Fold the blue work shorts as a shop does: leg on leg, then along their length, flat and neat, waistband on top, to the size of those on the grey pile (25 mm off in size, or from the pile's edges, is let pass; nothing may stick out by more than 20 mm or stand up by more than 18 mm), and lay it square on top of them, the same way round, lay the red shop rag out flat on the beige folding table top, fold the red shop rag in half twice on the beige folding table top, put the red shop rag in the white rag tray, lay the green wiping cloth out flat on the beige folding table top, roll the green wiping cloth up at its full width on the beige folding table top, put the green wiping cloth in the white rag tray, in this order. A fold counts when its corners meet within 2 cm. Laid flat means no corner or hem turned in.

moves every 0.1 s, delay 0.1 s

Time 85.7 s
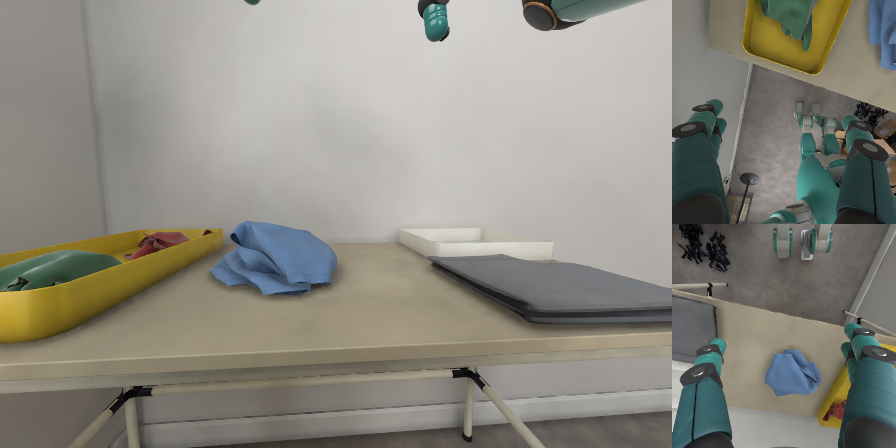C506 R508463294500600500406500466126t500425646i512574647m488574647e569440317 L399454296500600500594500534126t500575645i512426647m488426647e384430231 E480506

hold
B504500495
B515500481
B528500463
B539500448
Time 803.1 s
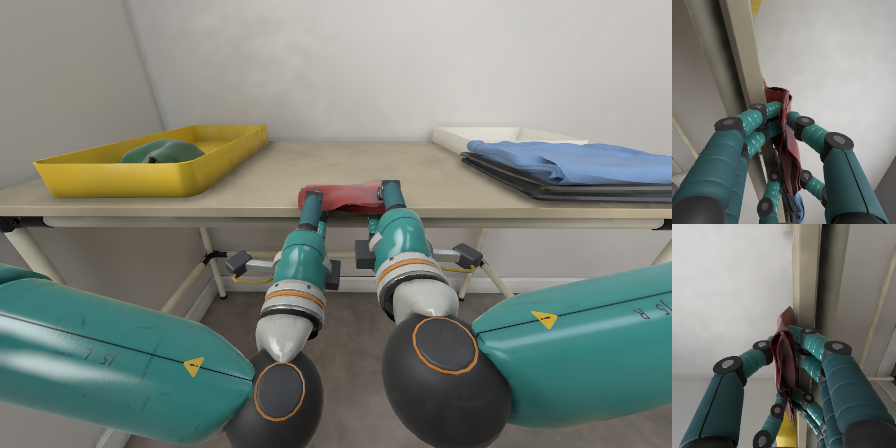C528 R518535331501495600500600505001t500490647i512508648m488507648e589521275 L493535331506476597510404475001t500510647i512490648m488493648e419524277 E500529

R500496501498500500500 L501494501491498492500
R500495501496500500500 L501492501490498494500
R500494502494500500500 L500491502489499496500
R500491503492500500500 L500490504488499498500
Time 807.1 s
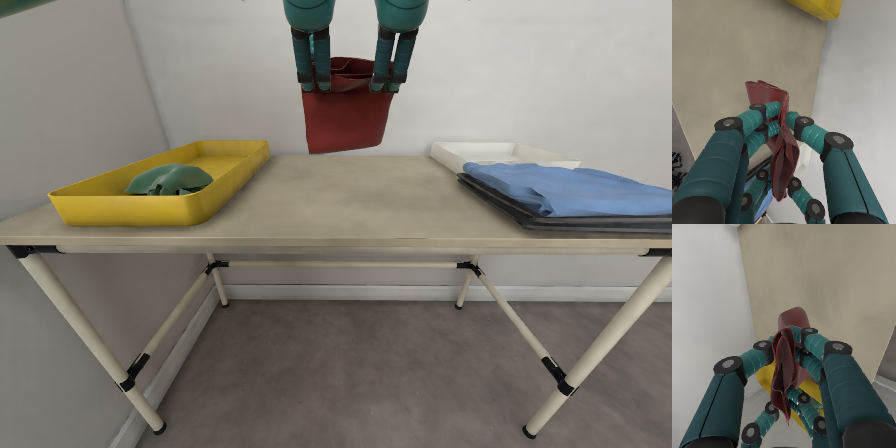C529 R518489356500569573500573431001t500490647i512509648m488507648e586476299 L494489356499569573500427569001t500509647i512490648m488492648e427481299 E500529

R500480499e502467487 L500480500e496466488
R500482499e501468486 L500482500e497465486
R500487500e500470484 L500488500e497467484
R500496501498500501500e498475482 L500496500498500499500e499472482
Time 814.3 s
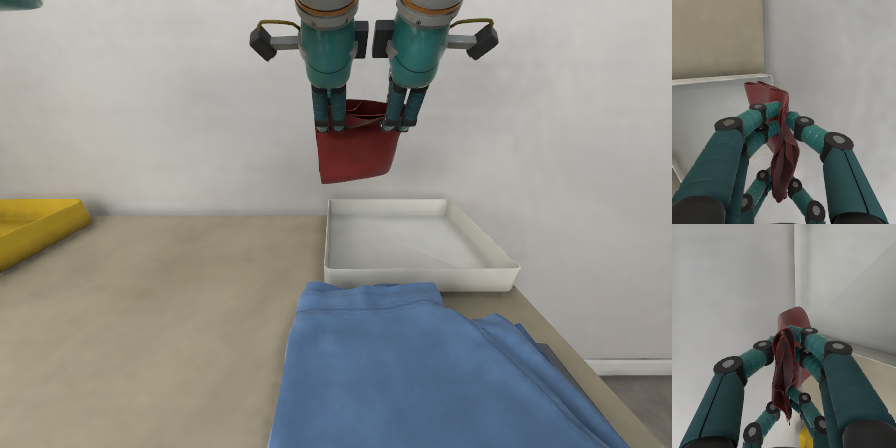C529 R522509348502569572498572431001t500490647i512509648m488507648e587481276 L499510349501569572502428569001t500509647i512490648m488492648e427484284 E500529

R525514505503499500500 L523515505503500500500
R523516506503500500500 L522515506504500500500
R519518507503500500500 L519516506504500500500
R515519507503500500500 L515518507503500500500
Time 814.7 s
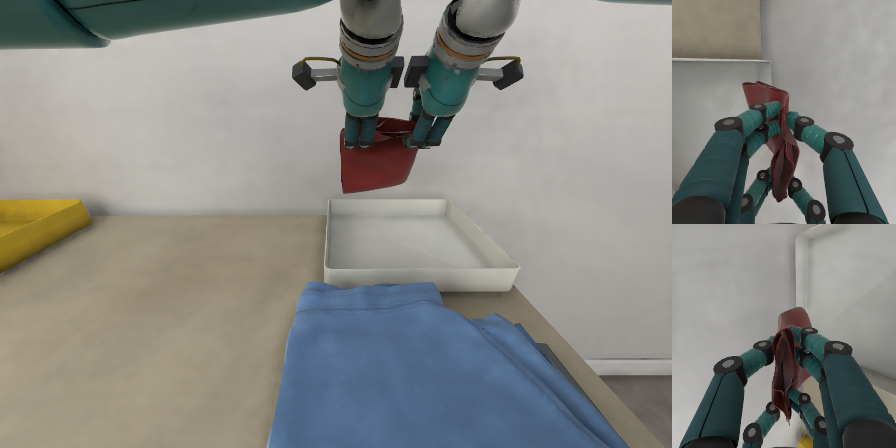C529 R533516351501566575498575434001t500490647i512509648m488507648e596485271 L509516351501565576502424565001t500509647i512490648m488492648e436487284 E500529

R512519508504499500500 L511520507503500500500
R507520509504499500500 L507520507503499499500
R503521509503500500500 L503521508503500500500
R501522510503500500500 L501522510503500500500
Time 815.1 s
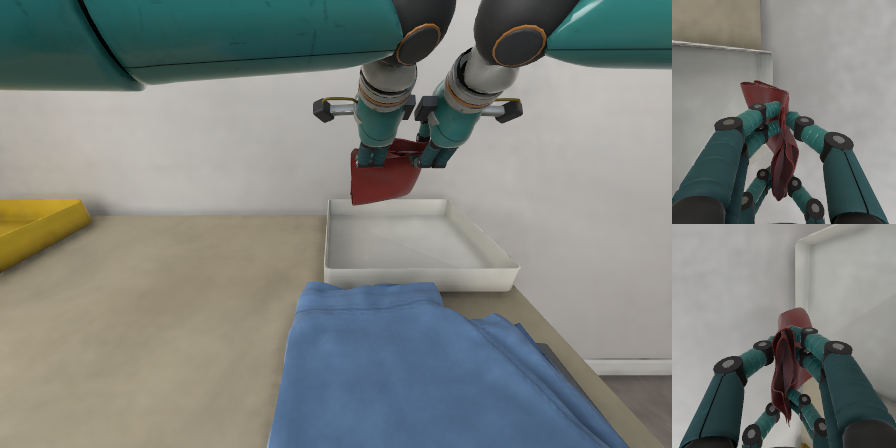C529 R537525354501562579499579438001t500490647i512509648m488507648e599490268 L513525355501562578501422562001t500509647i512490648m488492648e442491283 E500529

R500523511 L499523511503500500500
R500522510502500501500 L500523510503500500500
R500520509503500500500 L500521510
R500517508 L500517508501500500500
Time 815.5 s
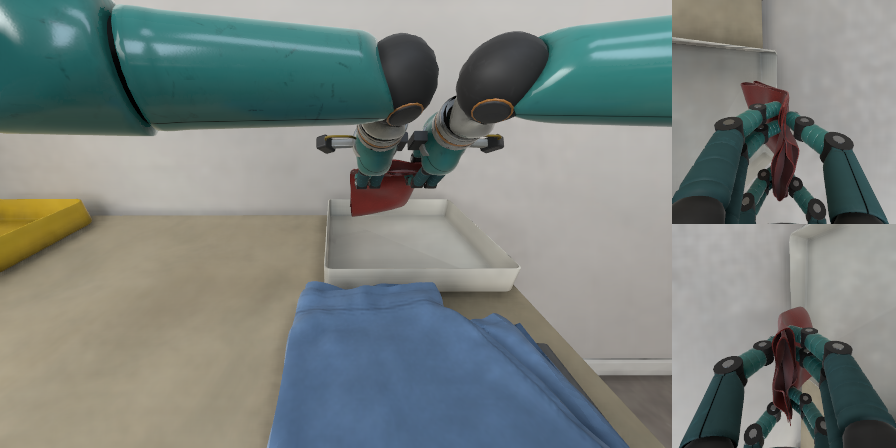C529 R537535359501559581499581441001t500490647i512509648m488507648e597495268 L513535359501559581501419559001t500509647i512490648m488492648e444496281 E500529

R500512506501500500500 L500512506502500500500
R500507503 L500507503
hold
hold
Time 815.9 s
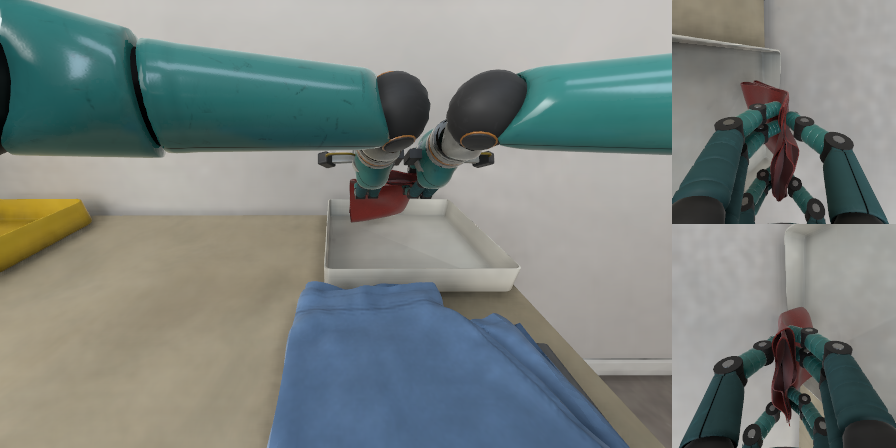C529 R537539361501558582499582442001t500490647i512509648m488507648e595498268 L513539362501557582501418557001t500509647i512490648m488492648e446498280 E500529

hold
hold
hold
hold
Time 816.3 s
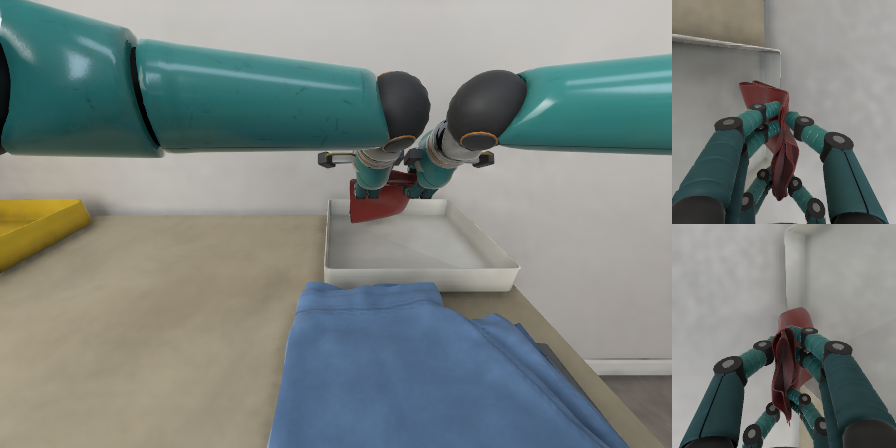C529 R537539361501558581499582442001t500490647i512509648m488507648e595498268 L513539362501557582501418557001t500509647i512490648m488492648e446498280 E500529

hold
hold
R500501502501500500500 L500501503
R501502504 L499503505
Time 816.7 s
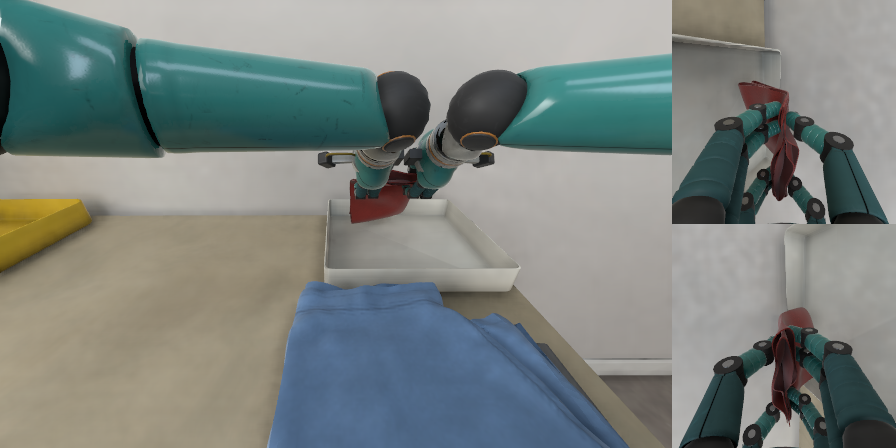C529 R537539361501558582499582442001t500490647i512509648m488507648e595498268 L513539362501557582501418557001t500509647i512490648m488492648e446498280 E500529

R501504505502500500500 L499505506501500500500
R501505505 L500507507
R501507504502500500500 L500508505501501500500
R500507502 L499507502502501500500
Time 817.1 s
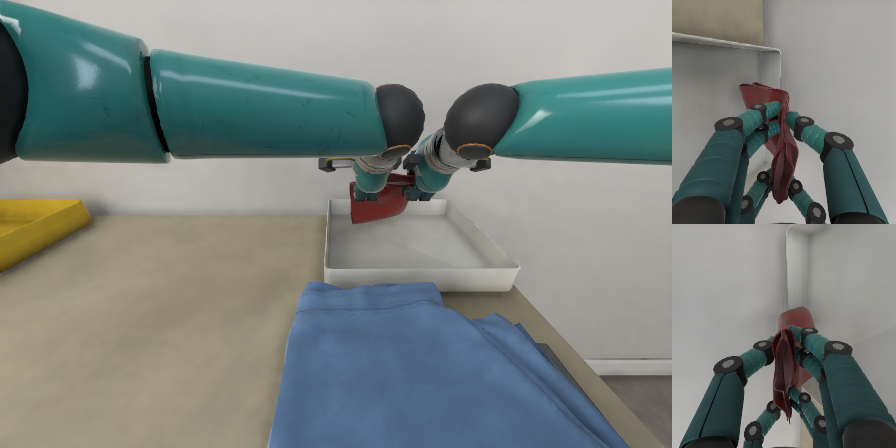C529 R538541364501556583499583444001t500490647i512509648m488507648e594500268 L514542364501556583501417556001t500509647i512490648m488492648e448499280 E500529

R500508498 L499508499500500499500
R501507495499500500500 L500508496
R501507492 L500507493498500500500
R500506491498501500500 L499506491497500501500
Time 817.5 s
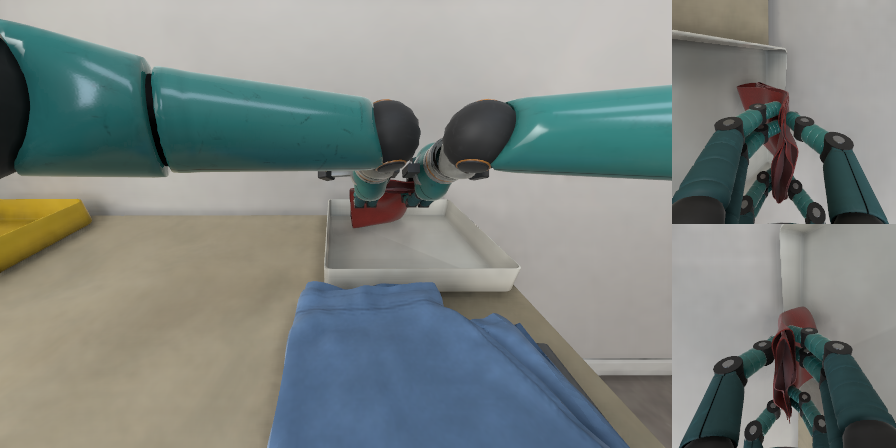C529 R538544363501556583499583444001t500490647i512509648m488507648e594502267 L514545363502556583501417556001t500509647i512490648m488492648e447501279 E500529

R500505490497501500500 L499505490
R500504490497500500500 L499504491498499500500
R501504490497500500500 L500504491497499500500
R500504491497500500500 L499505491497500500500
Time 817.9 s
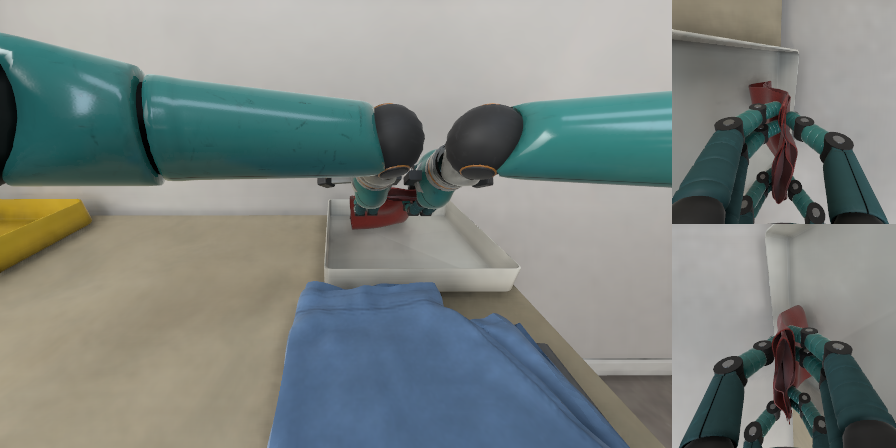C529 R538547358501559581499581441001t500490647i512509648m488507648e595502266 L513547359502559580501420559001t500509647i512490648m488492648e446502279 E500529

R501506492497500500500 L499506491497500500500
R500506493496500500500 L499507492496500500500
R501506493496500500500 L500507493496500500500
R500507493496500500500 L500507494496500500500
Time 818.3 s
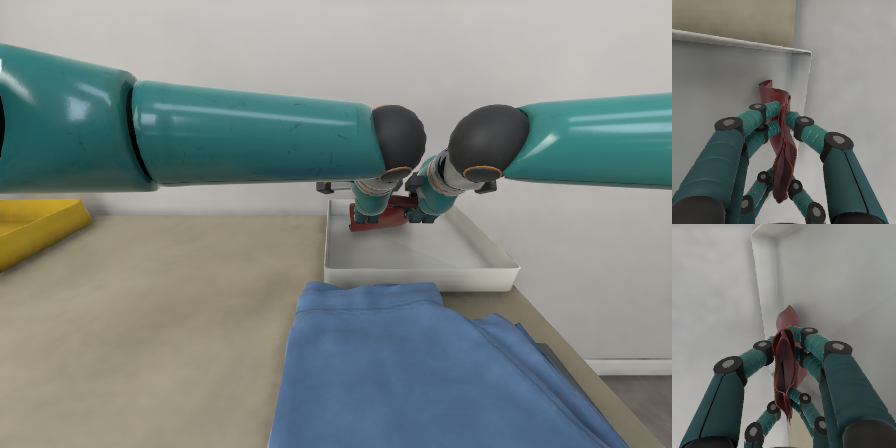C529 R538549355501563578499578437001t500490647i512509648m488507648e596502265 L513550355502563577501423563001t500509647i512490648m488492648e445503279 E500529

R501508494496500500500 L500508494496500500500
R501508494496500500500 L500507494496500500500
R501508494496500500500 L500507494495500500500
R500508494495500500500 L500507494495500500500
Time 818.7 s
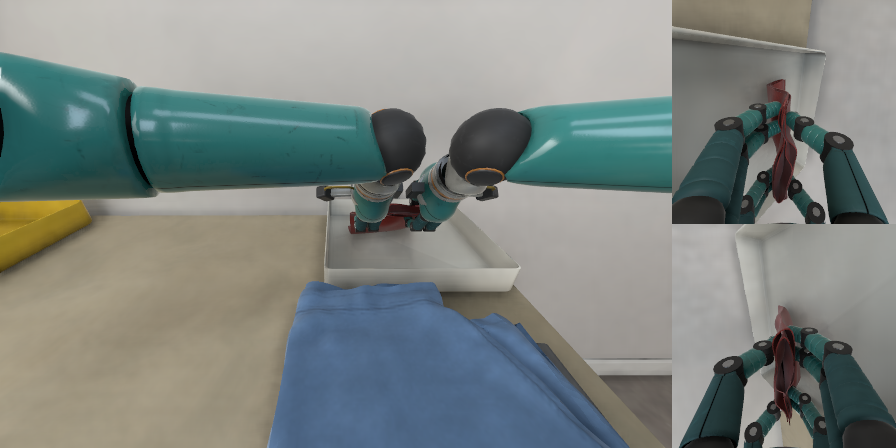C529 R538553352501567574499574433001t500490647i512509648m488507648e597503265 L513553352502568573501427568001t500509647i512490648m488492648e444504278 E500529

R500508495495500500500 L500508495495499500500
R500508495495500500500 L500509495495499500500
R500509495495500500500 L500509495495500500500
R500509496494500500500 L500509496494500500500
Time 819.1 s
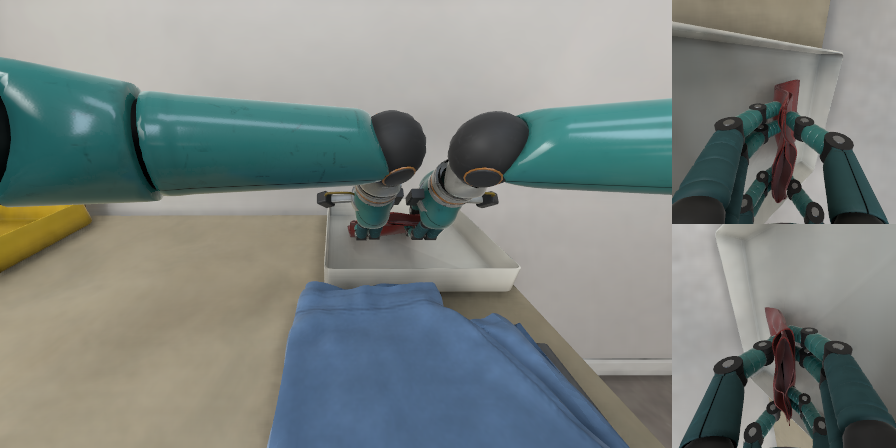C529 R538557349501573568498568427001t500490647i512509648m488507648e596503265 L513557350502574568501432574001t500509647i512490648m488492648e445505278 E500529

R500509497494500500500 L500509497494500500500
R500509498494500500500 L500508497494500501500
R499508498494500500500 L500509498494500500500
R500507498494500500500 L500508498494500500500
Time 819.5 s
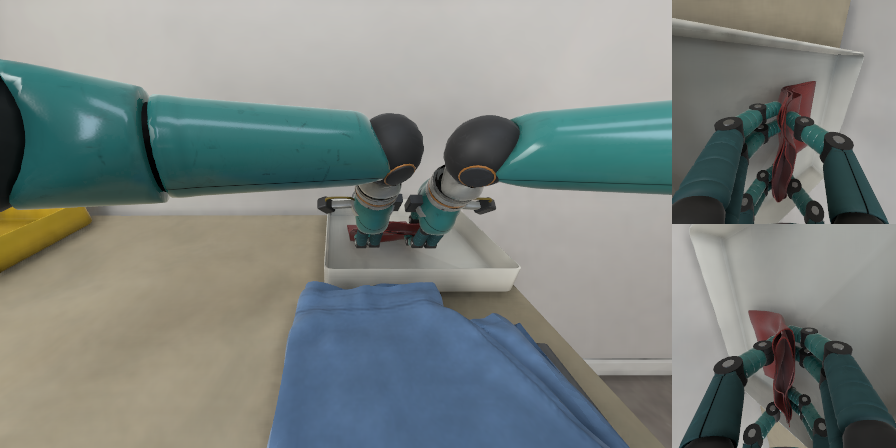C529 R538561348501579562498562421001t500490647i512509648m488507648e595503266 L513561348501579561501439579001t500509647i512490648m488492648e447505277 E500529

R500506499495500500500 L500507498495500500500
R500505500497500500500 L500505499497500500500
L499503500498500500500
R500501500499500500500
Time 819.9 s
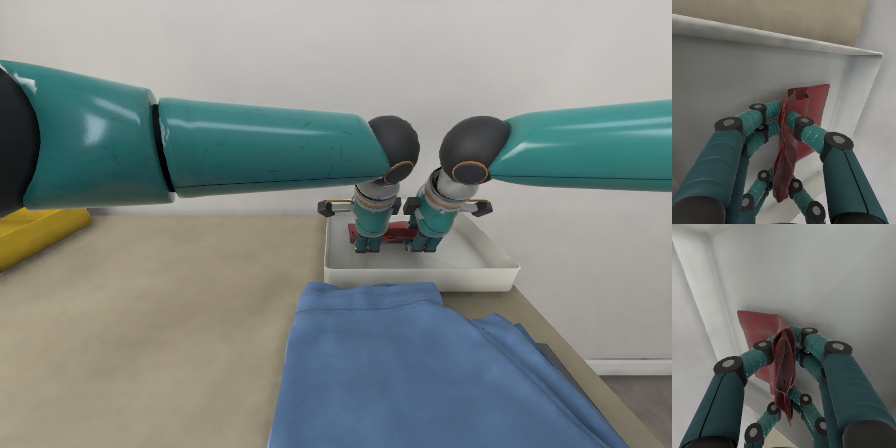C529 R538564347501582557498557418001t500490647i512509648m488507648e593502267 L513564347501583556501444583001t500509647i512490648m488492648e448505277 E500529

R500500500 L500500500
hold
hold
R501499498
R501497496t500509496i500492496m500494497
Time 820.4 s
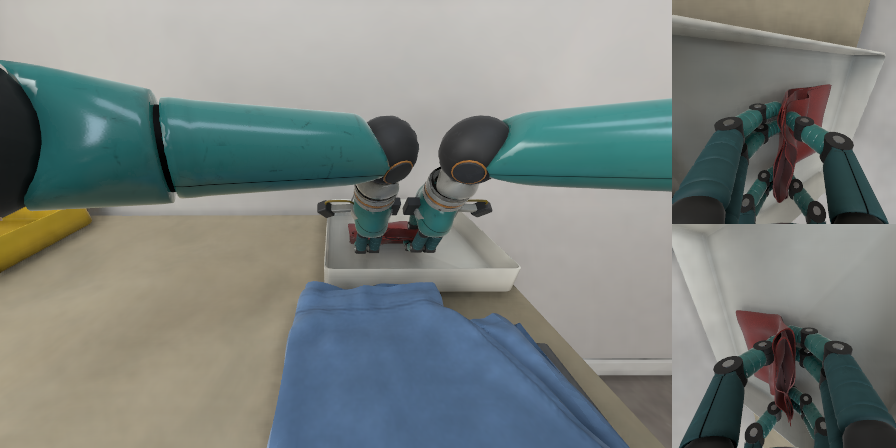C529 R537564347501583556498556417001t500490647i512509648m488508648e593502267 L513564347501583555501445583001t500509647i512490648m488492648e448505277 E500529

R501497494t500498498i500502498m500504498
R501497492t500490499i500509498m500510499
R500497491t500489499i500510499m500511499
R499496490t500490500i500510500
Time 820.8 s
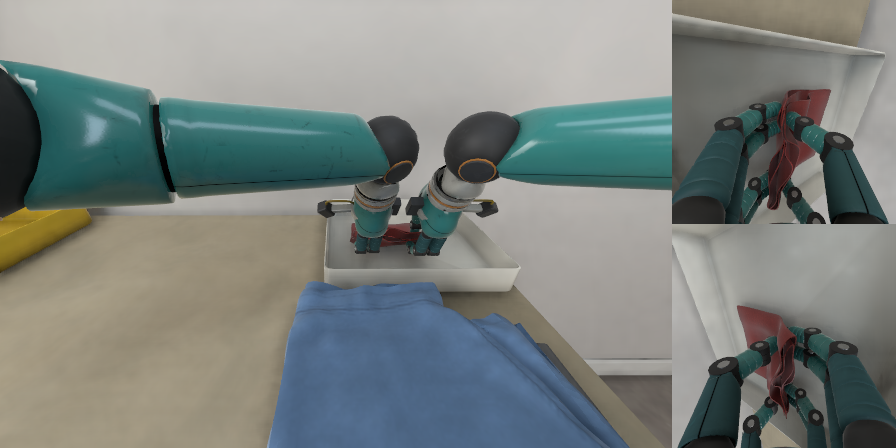C529 R538562344501583556498556417010t500486645i512513646m488513646e595502266 L513564347501583555501445583001t500509647i512490648m488492648e448505277 E500529

R499495490t500496500i500505500
R500494490i500501500m500501500
R500493490t500501500
R500493490
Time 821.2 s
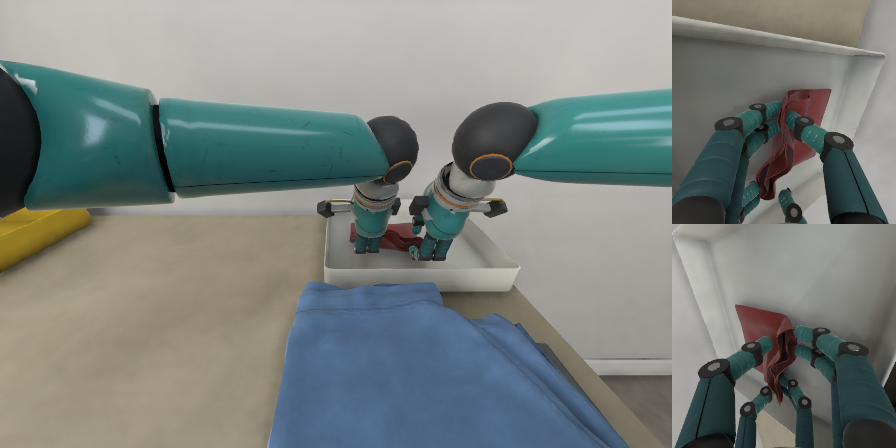C529 R537560340501583556498556417023t500479645i512520647m488519647e597501265 L513564347501583555501445583001t500509647i512490648m488492648e448505277 E500529

R501493491
R501493493
R501492496500498500500
R501491499501497501500
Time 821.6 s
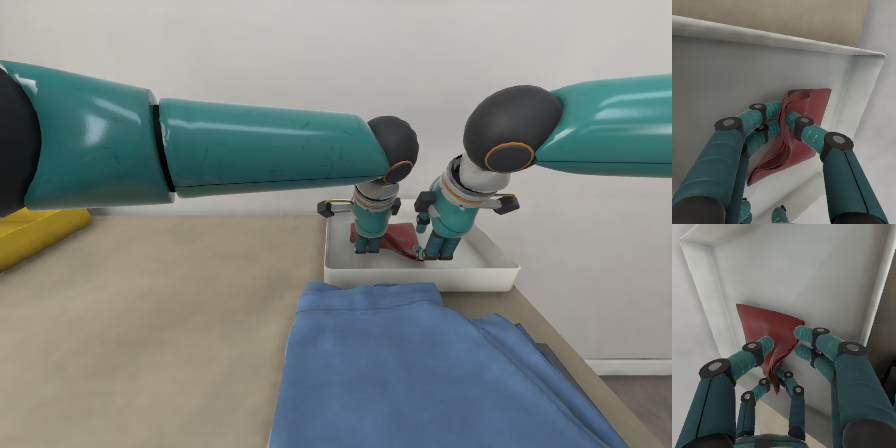C529 R538557336501583556499556417022t500480645i512519647m488519647e600500264 L513564347501583555501445583001t500509647i512490648m488492648e448505277 E500529

R502491502502495501500
R501492503502494500500
R500491505502494500500
R500492507502495500500
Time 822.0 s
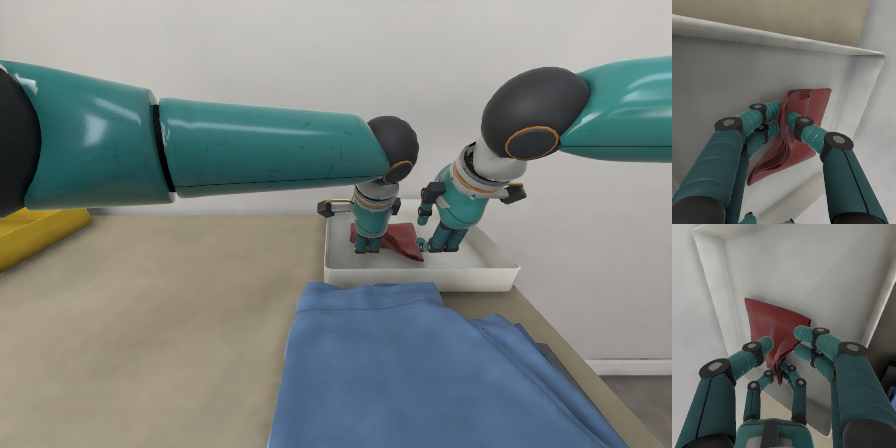C529 R538553337496581558505558419022t500480645i512519647m488519647e603498263 L513564347501583555501445583001t500509647i512490648m488492648e448505277 E500529

R501494507502496500500
R501496506501497500500
R500497503501498500500
R500499501
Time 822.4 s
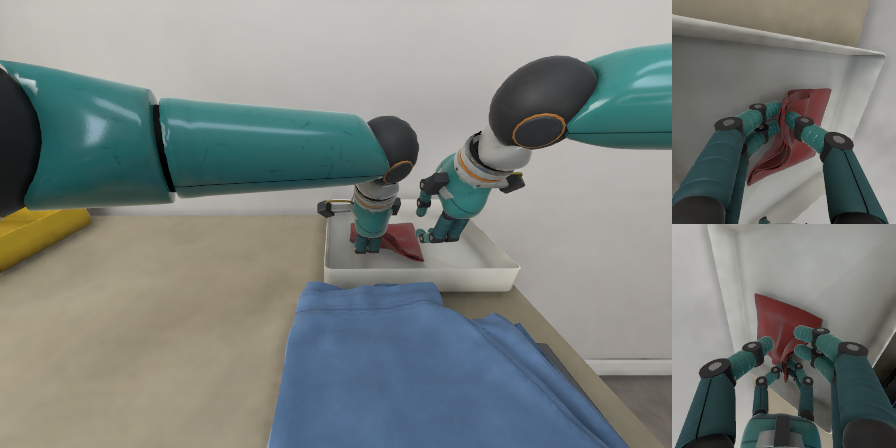C529 R538550340492580560509560421022t500480645i512519647m488519647e604495263 L513564347501583555501445583001t500509647i512490648m488492648e448505277 E500529

hold
hold
hold
Re501489504
Re501475508
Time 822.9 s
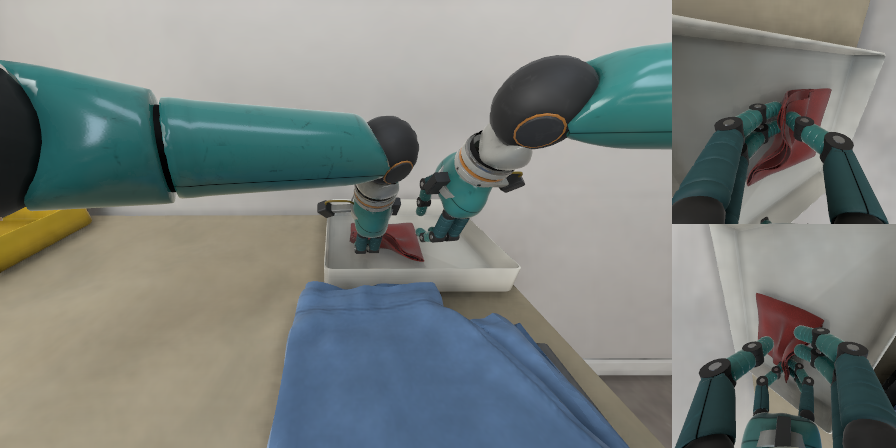C529 R538550340492580560510560421022t500480645i512519647m488519647e604495263 L513564347501583555501445583001t500509647i512490648m488492648e448505277 E500529

Re499469509
Re497468509
Re495469509
Re494471509
